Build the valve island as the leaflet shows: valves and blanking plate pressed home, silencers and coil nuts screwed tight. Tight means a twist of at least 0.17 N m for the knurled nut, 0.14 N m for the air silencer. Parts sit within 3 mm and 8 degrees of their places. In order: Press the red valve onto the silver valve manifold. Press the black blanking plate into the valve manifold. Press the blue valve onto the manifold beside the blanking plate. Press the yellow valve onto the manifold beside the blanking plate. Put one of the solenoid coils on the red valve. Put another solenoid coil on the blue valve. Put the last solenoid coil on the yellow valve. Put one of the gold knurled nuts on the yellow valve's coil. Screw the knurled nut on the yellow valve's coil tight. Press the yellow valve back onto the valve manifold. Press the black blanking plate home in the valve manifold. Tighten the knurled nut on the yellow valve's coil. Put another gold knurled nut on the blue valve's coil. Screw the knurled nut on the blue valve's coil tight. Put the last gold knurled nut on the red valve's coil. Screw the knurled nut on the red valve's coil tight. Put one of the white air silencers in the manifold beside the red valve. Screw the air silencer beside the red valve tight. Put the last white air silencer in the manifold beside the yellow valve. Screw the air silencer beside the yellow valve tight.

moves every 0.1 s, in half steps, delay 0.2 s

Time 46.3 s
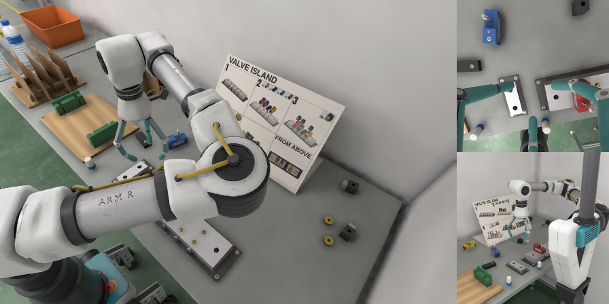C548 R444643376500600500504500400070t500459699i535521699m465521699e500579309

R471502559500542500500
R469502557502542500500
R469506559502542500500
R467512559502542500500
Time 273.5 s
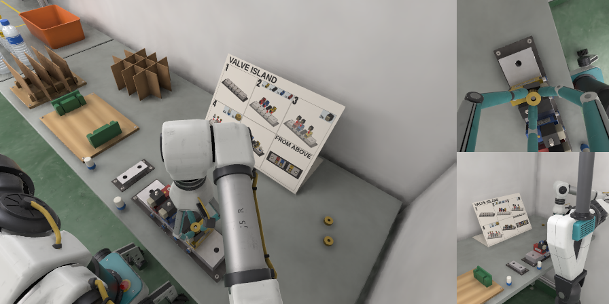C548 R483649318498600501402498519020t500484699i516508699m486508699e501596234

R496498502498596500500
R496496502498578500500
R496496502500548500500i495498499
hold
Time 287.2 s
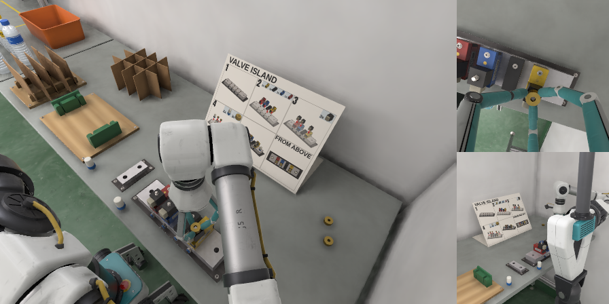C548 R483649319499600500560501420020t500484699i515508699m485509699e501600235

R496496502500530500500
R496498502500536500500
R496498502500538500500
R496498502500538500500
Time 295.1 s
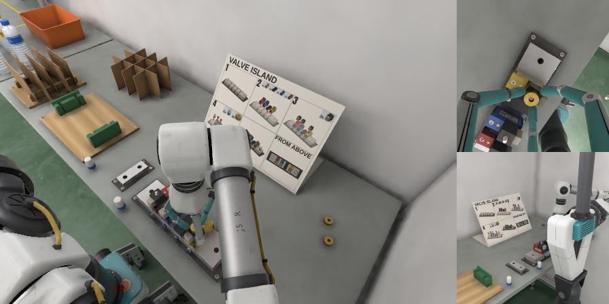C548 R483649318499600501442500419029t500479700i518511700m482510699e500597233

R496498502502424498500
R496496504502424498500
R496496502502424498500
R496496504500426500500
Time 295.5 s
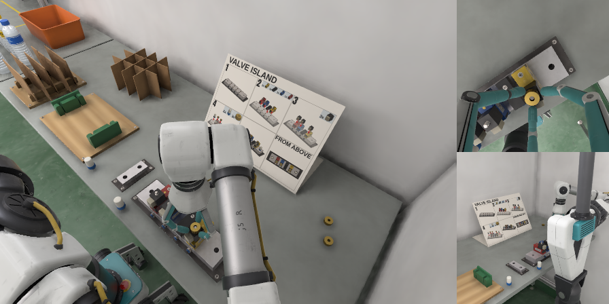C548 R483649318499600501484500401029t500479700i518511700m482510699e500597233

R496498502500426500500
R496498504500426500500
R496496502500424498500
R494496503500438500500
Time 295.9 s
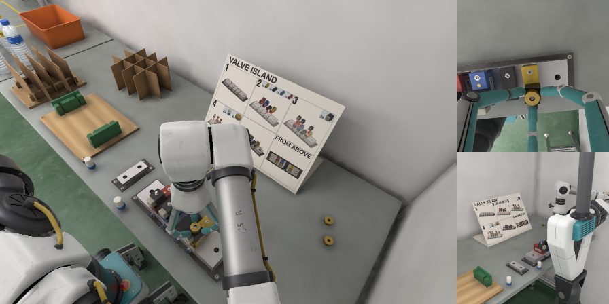C548 R483649318499600501530501405029t500479700i518511700m482510699e501598234

R496496502500464500500
R496498502500486500500
hold
hold
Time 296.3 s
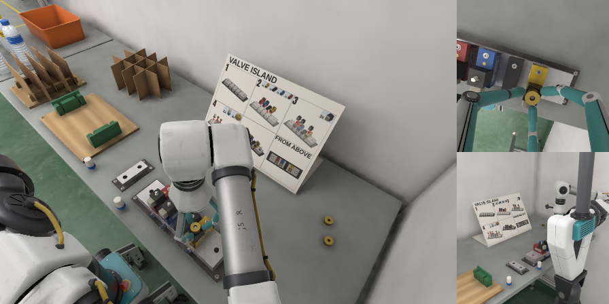C548 R483649318499600500560501420029t500479700i518511700m482510699e501599234

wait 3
Rt500505500i496497500m504498500
hold
Rt500506500i499500500m504498500
Rt500503499i496498499
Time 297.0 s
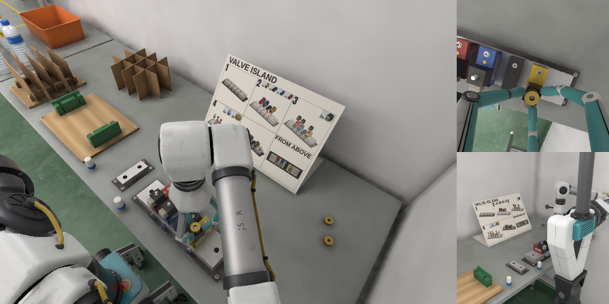C548 R483649318499600500560501420026t500481700i517510700m483509699e501599234

Rt500507497i491494496m508496497
Rt500510496i486491495m512493495
hold
Rt500510497
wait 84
Rt500511497i485491495m513494496
Ri484491494m514493495
Rt500511496
hold
hold
hold
Rt500511497
hold
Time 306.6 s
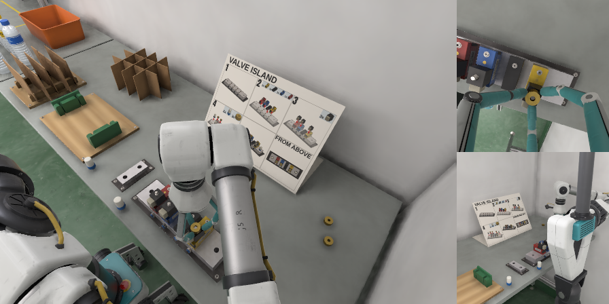C548 R483649318499600500560501420024t500483699i517511700m483508699e501599234

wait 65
R494494503t500510497i486491495m513494496
R494492505t500504499i492495497m507498498
Rt500497500i499499499m500502500
R496492502t500495501i502501500m495504501
Rt500494501i502500500m495504501
Rt500497500
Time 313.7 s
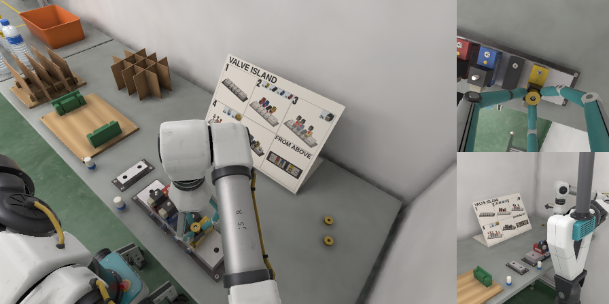C548 R483648318499600500560501420026t500480699i517510699m484509699e501599235

Rm499501500
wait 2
Rt500502500i497498500m503498500
Rt500504500i495497500m505497500
Rt500504501i495497500
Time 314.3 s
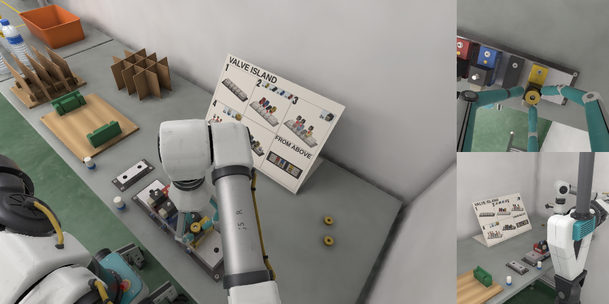C548 R483648318499600500560501420031t500478699i519510700m481511700e501599234

Rt500504501i495497500m505497500
Rt500501500i499500500m505497500
Rt500503499i497499499m502499499
Rt500507498i492496497m507496497
Rt500509497i489494496m509495496
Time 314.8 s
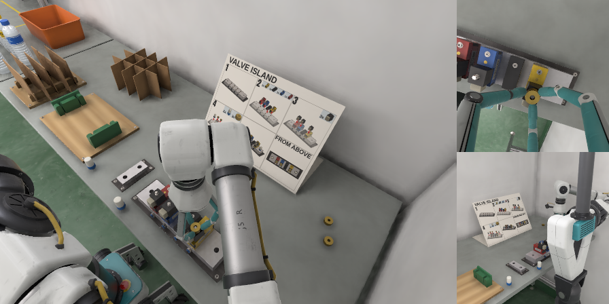C548 R483648318499600500560501420023t500481700i515509700m486508700e501599234

hold
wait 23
R496496504500506500500
R496496504500520500500
R496496504500530500500
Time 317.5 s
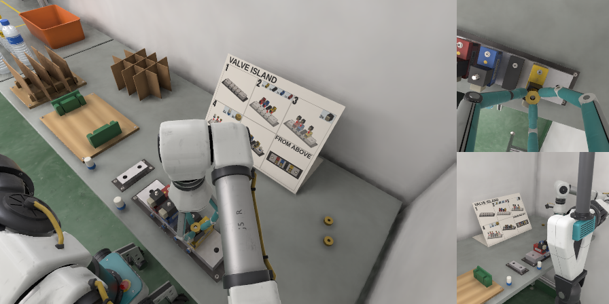C548 R483648318499600500560501420021t500483699i514509700m486508700e501599235

R496496502500536500500
R496496502500538500500
R496496502500538500500
R496496502500538500500i488497496m508492496
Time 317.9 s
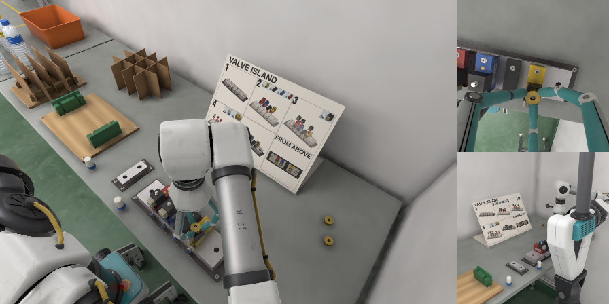C548 R483648318499600501545501411020t500483699i515507700m487509700e501598234

R496496502498538500500i488498496
R496496502498538500500t500508498i486499496m507489496
R496496504498538500500t500509497i485499495m508488496
R496496502500538500500t500510497i483499495m509487496
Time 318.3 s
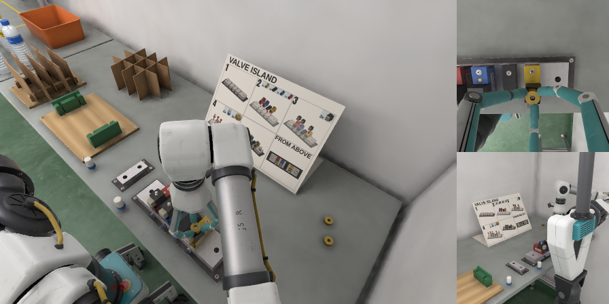C548 R483648318499600500523501403020t500483699i515506700m488510699e501599234

R496496502500538500500
R496496502500534500500m508486495
R494498503500524500500i484501496m508485495
R494496503500518500500
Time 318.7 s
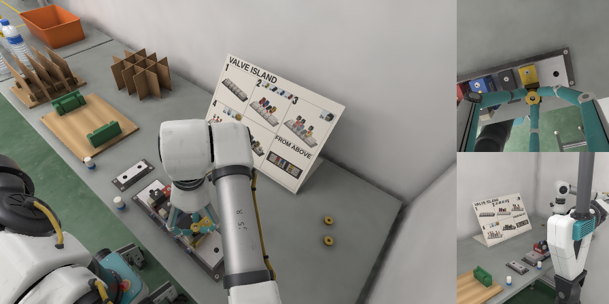C548 R483648318499600501500501400019t500483699i514505699m488511699e501598234

R494496503500514500500
R496496504500514500500
R496498504500512500500i490496496m507484495
R496496504500514500500
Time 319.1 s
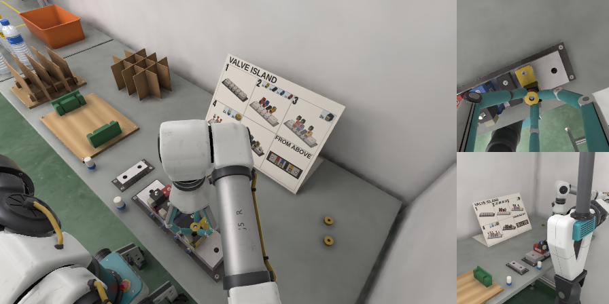C548 R483648318499600501489501401019t500483699i510510699m488511699e501598234

R496496504500514500500
R496496504500514500500
R496496504500512500500
R496496504500512500500i490496497
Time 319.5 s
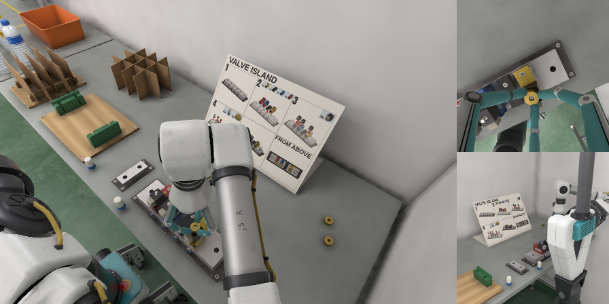C548 R483648318499600501481500402019t500483699i511509699m488511699e501598234

R496496502500514500500
R496496502498514500500
R496496502498514500500
R496498504500514500500
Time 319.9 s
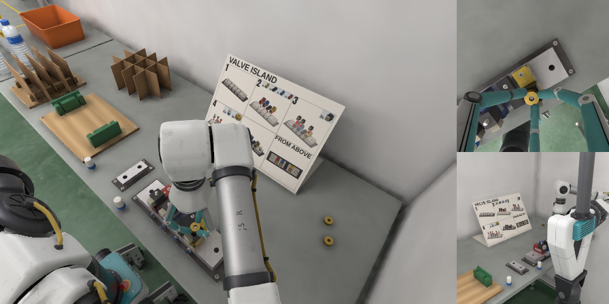C548 R483648318498600501474500404019t500482699i511509699m488511699e501597234

R496496504500514500500
R496496502500514500500
R496498502500514500500
hold
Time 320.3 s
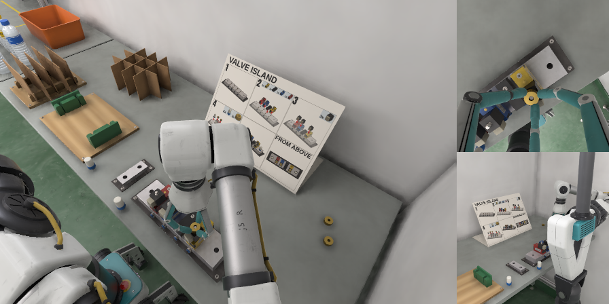C548 R483648318498600501466500406019t500482699i512508699m489511699e501598234

Ri491497497
R496496504500504500500
hold
hold
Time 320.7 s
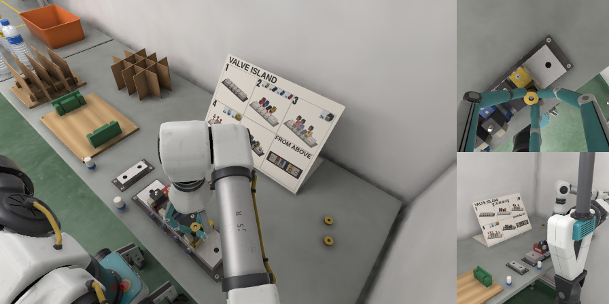C548 R483648318498600501462500408019t500482699i512508699m489511699e500596233

hold
R496496502500518500500
R496496502498546500500
R496496502498574500500
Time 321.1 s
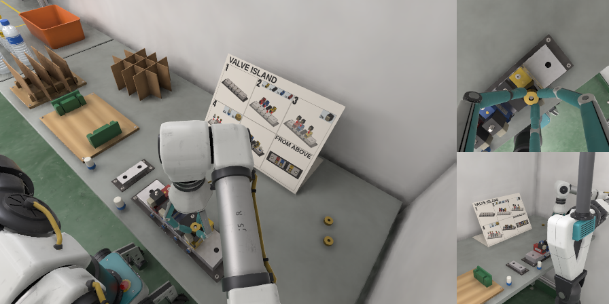C548 R483648318498600501461500408019t500482699i512507699m489511699e500596233

R496498502498588500500t500512497i488498497m508486496
R498498502498592500500
R496498502498592500500
R496498502498590500500
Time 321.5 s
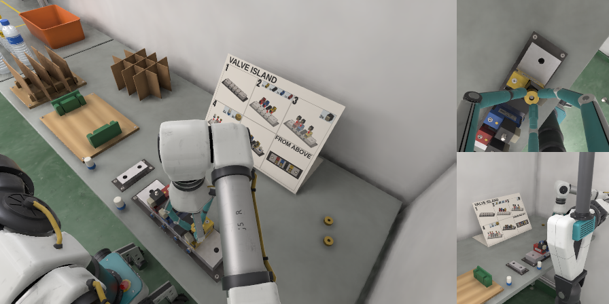C548 R483648317498600501426499433019t500482699i512508699m488510699e500596233

R494498501500590500500
R494498503500592500500
R494498503498592500500t500512496i492496497
R496498502498592502500
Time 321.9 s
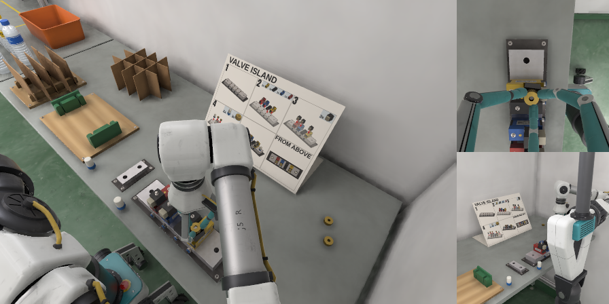C548 R482648317499600501402499482019t500482700i511508700m487510700e500595233

R496496502498592502500
R496496502498592500500i489501497
R496496504498590500500
R496498504500590500500i492500498
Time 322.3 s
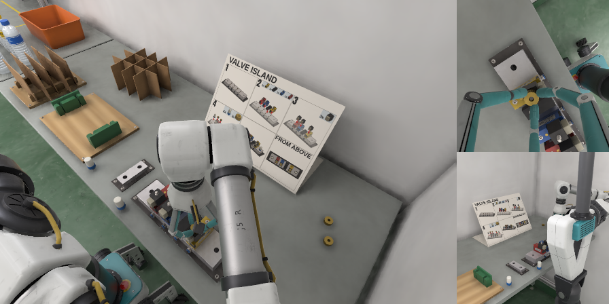C548 R482648317498600501407498537019t500483699i512507699m488512700e500596233

R498496504500574500500
R498496502500546500500i495497498m505481495
hold
hold
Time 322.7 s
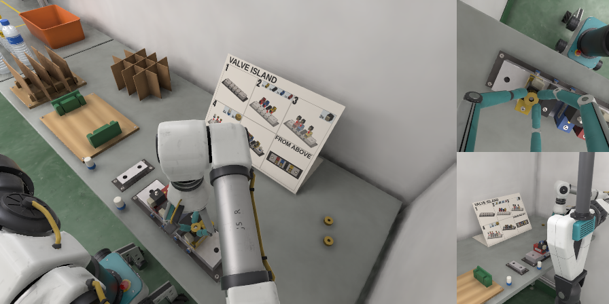C548 R482648318498600501436498577019t500483699i511508699m490513699e500596233

hold
Rt500508497i493499498m505487496
Rt500503499i498500499m501495499
Rt500499500i501500500m499500500
R496496502t500499500i501501500m499500500
Rt500498500i502501500m498500500
Rt500498500i502501500m498500500
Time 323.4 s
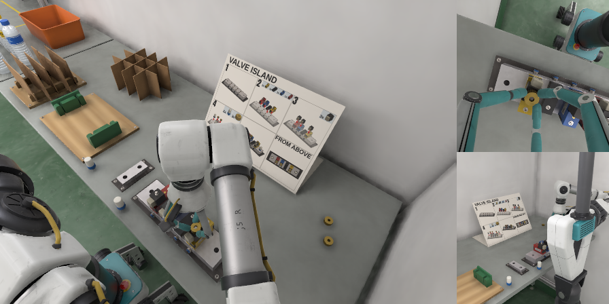C548 R482648318498600501440498580022t500482699i513508699m489515699e500596233

Rt500497500i503502500m497500500
Rt500499500
hold
Ri502501500m497499500
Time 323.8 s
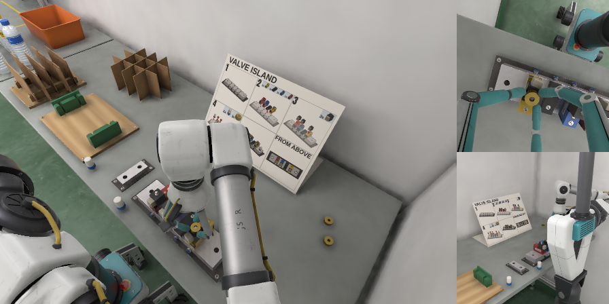C548 R482648318498600501440498580028t500479699i516511700m485515700e501597233

Rm497497500
Ri502500500m497497500
Rt500499500
Rm499499500
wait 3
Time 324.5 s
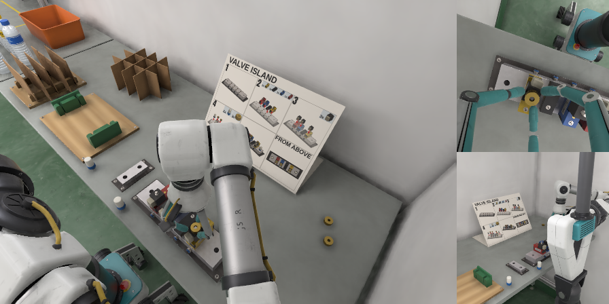C548 R482648318498600501440498580030t500478699i519511700m482511700e501597234

R496498502500486500500
R496498502500462500500
R498498502500440500500
R498496504502428498500
R496496504502424498500
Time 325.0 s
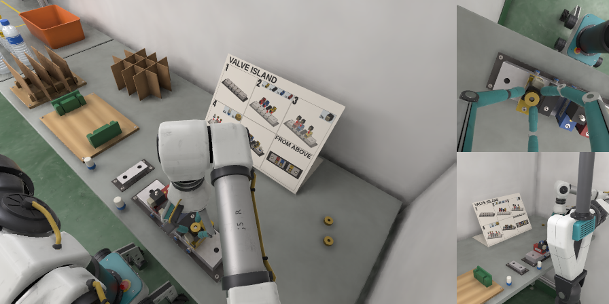C548 R482648318498600501426498567030t500478699i519511700m482511700e501597234

R496496504502424498500
R496498504500424500500
R496498502500426500500
R496498502500426500500
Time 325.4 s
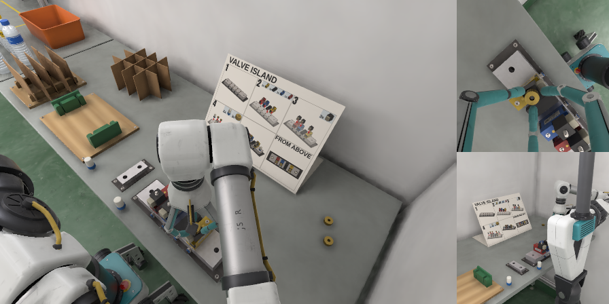C548 R482648318498600501404498527030t500478699i519511700m482511700e501597234

R496496502502426498500
R496496502502424498500
R496496502502424498500
R496498502500424500500
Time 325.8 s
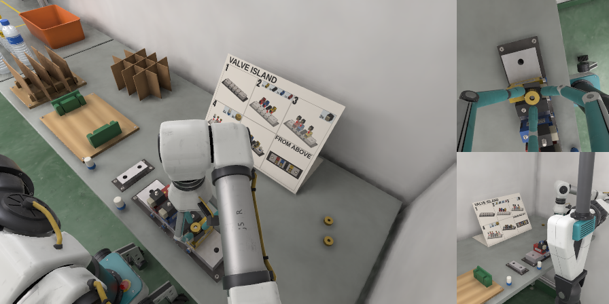C548 R482648318498600501402498481030t500478699i519511700m482511700e501597234

R496498504500426500500
R496498504500426500500
R496496502502426498500
R496496502502424498500
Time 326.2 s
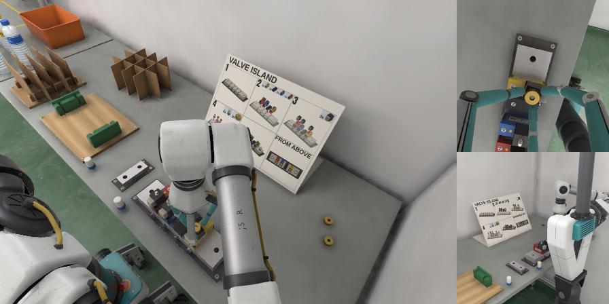C548 R482648318498600500421499439030t500478699i519511700m482511700e501599234

R496496502500424498500
R496496504500424500500
R496498504500426500500
R496496502502426500500
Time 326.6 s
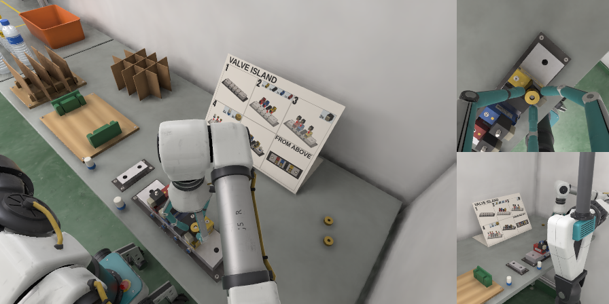C548 R483648318498600500457499410030t500478699i519511700m482511700e501599235

R494496503502426500500
R496496502502424500500
R494498503500424498500
R496498502500424498500
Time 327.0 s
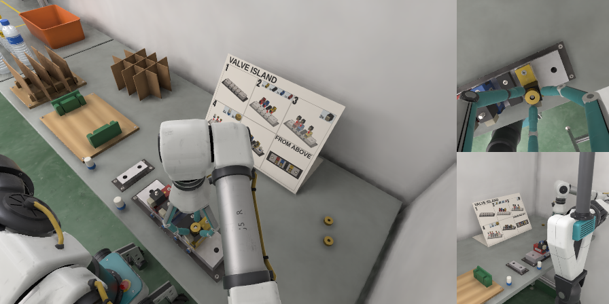C548 R482648318498600500502500400030t500478699i519511700m482511700e501599234

R494498505500426498500
R498496504502426500500
R496496504502440500500
R496496502500464500500
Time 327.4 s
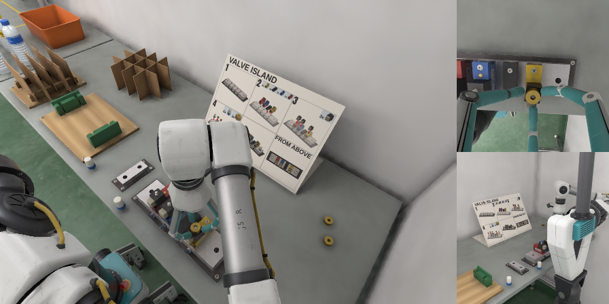C548 R482648318499600500546500411030t500478699i519511700m482511700e501601235

hold
R496498504500496500500
hold
hold
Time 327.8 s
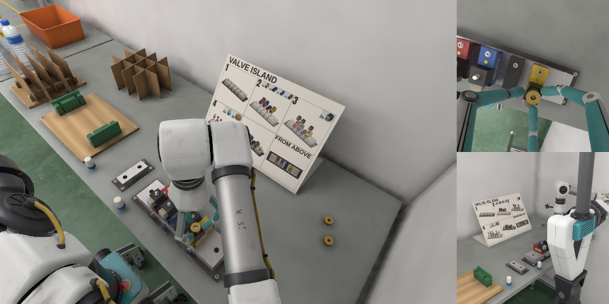C548 R483648318499600500560501420030t500478699i519511700m482511700e501601235

hold
hold
Rt500504500i496497500m504497500
hold
Rt500504500i496497500m504497500
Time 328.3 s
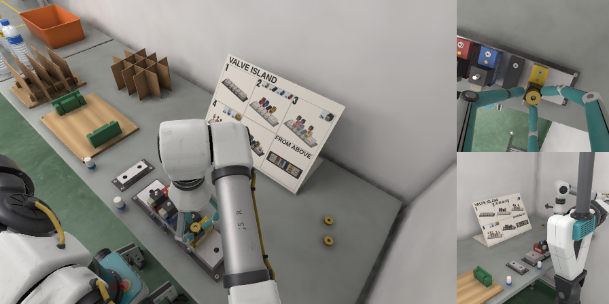C548 R482648318499600500560501420028t500479699i518510700m483511700e501600235

Rt500504500i499500500m505497500
Rt500499501m501500500
Rt500503499i494497498m505497498
Rt500507497i488493496m510494495
Rt500506498i490495497m509495497
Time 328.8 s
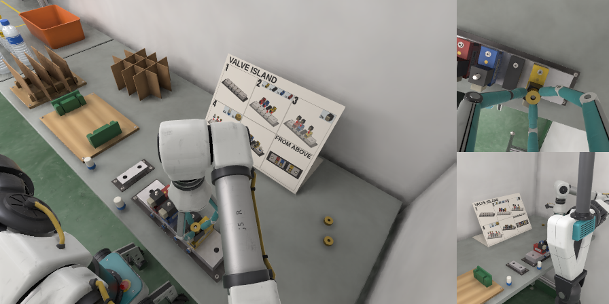C548 R482648318499600500560501420022t500482700i516509700m486508700e501600235

Rt500506498m509495497
Ri490495497
hold
hold
Ri490495496m509494496
Rt500507498m510494496
Ri489494496
hold
hold
Rm511494496
Rt500508498i488494496
hold
Rm511493496
hold
Rt500508497
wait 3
R496496502500518500500
R496496502498550500500
R496496504498578500500
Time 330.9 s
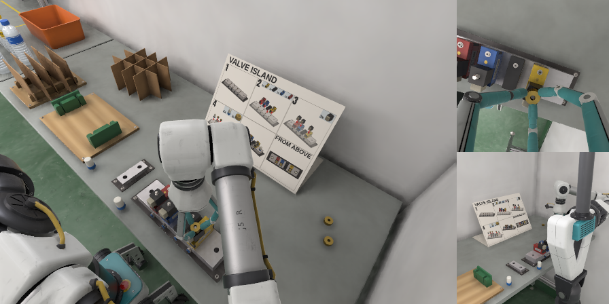C548 R482648318499600500558501419020t500483699i515508699m487508699e501600235

R496496504498592500500
R496496504500596500500i484497495m509489496
R496496502500598500500i484500496m508486496
R496496502498598500500
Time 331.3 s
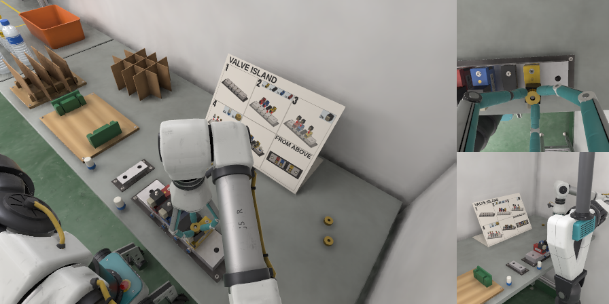C548 R483648318499600500511500401020t500483699i515505699m489512699e501600235

R496496502498598502500i485501496m507485496
R496496502498598502500
R496496502500598500500i489498497m505483495
R494496505500598500500i492498497
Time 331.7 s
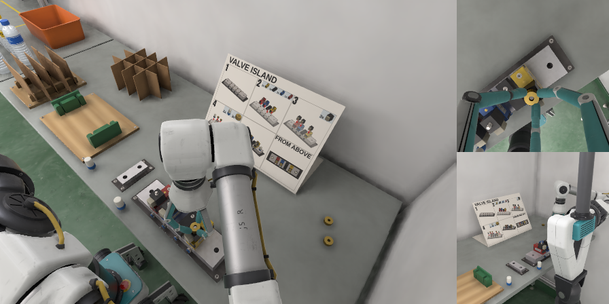C548 R483648318498600500453499412019t500482699i511507699m490512699e501599234

R496496504498598500500i496496498
R497496506500470500500
Rt500512497i497499500
Rt500510498
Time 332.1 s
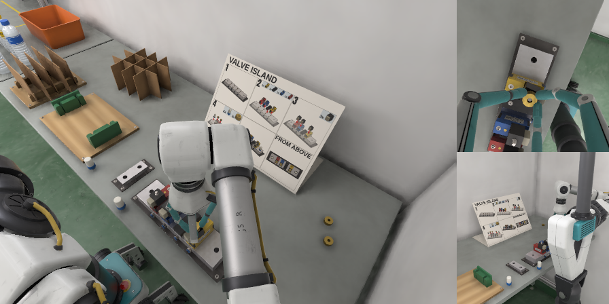C548 R482648317498600500419498442016t500482699i509506697m493513698e501598234

hold
hold
R494496505500502500500t500504499i500499500m504492498
Rt500500499i501500500m501500500
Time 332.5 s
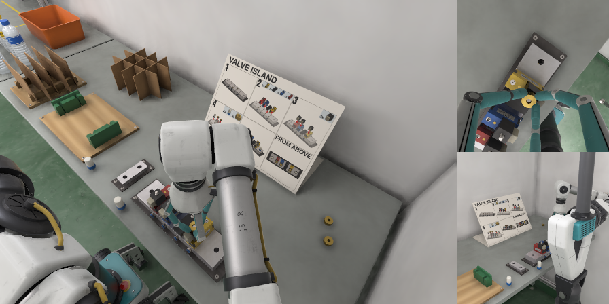C548 R483648317498600500438499421016t500483699i507507698m488512699e501598234

Rt500499500i501501500m500501500
Rt500499500i502501500m499500500
Rt500498500i502501500m498500500
Rt500498500i503501500m497500500
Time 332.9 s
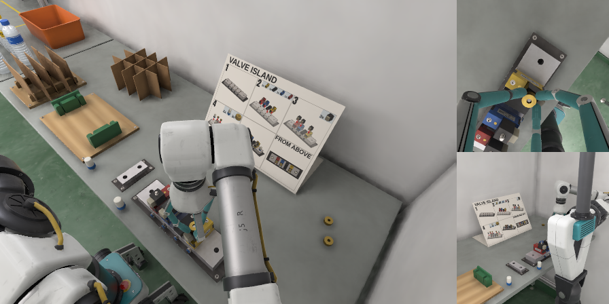C548 R483648317498600500437499422020t500481699i508507698m488514699e501598234

Rt500498500i502501500m497500500
Rt500499500
Rt500501500i505502501m498499500
Rt500501500i506502501m498497500
Rt500500501i506502501m498497500
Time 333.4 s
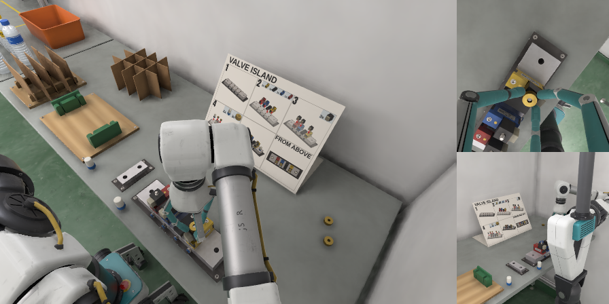C548 R483648317498600500437499422025t500479699i511509698m485514699e501597234

Rm498498500
Rt500499500
hold
Ri501500500
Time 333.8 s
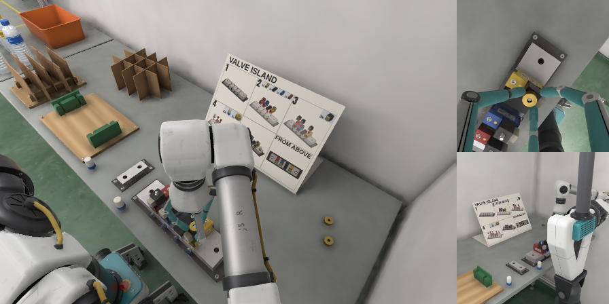C548 R483648317498600500437499422029t500479699i517511699m482511700e500597234

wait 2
R496498504500486500500
R496498504500462498500
R494498505500440498500
R494496503500428498500
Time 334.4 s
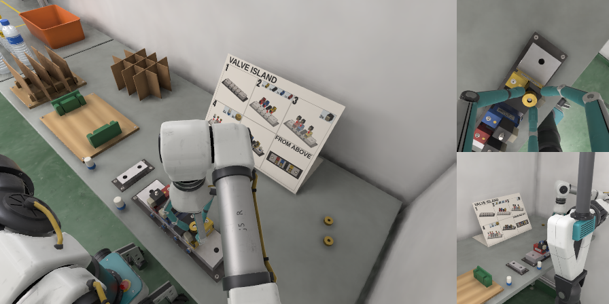C548 R483648317498600500444499417030t500478699i518511699m482511700e501598234

R494496503502426500500
R494496503502426500500
R494496503502438500500t500501500
R494496505500462500500
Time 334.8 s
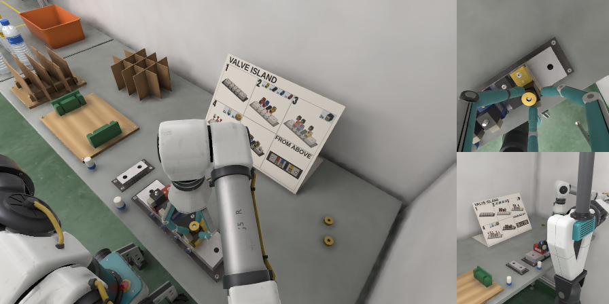C548 R483648317499600500486500401031t500478699i518511699m482511700e501598234

Rt500502500
hold
R494498503t500502500
Rt500501500
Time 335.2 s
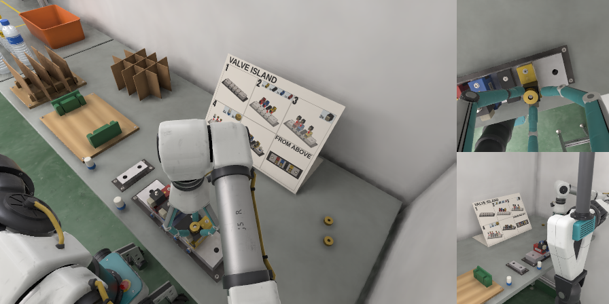C548 R482648318499600500502500400030t500479700i518511699m482511700e501599235

Rt500499500
Rt500499500
hold
hold
Rt500506500i496498500m504497500
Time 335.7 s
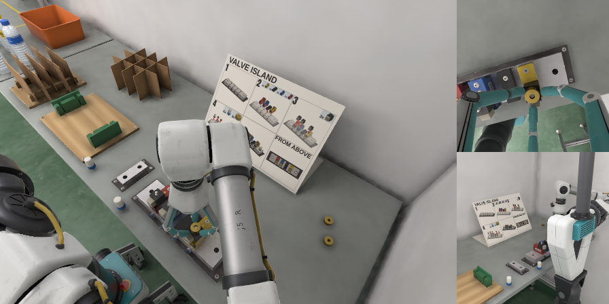C548 R482648318499600500502500400030t500478700i518511699m482511700e501599234

hold
Rt500506500i496498500m504497500
Rt500499499i501500500m504497500
Rm504498500
Rm505498500
